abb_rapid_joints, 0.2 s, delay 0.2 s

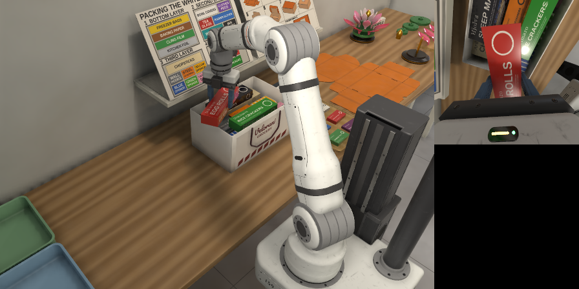R joints 108 26 90 0 64 47, -114 -530 258, 1 1 -100, -42 91 0, 58. Torso joints 481. Base. Camera 620 241 986, -52 -55 -65, -73 68 0
MoveAbsJ [108.2,26.5,90.0,0.3,64.0,46.5], vmax, fine, tool0;
g_MoveTo 57.9;
Set_torso [480.6];
Set_base [0.0,0.0,0.0];

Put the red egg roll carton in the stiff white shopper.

MoveAbsJ [116.0,35.8,77.6,-0.2,66.7,56.5], vmax, fine, tool0;
g_MoveTo 50.2;
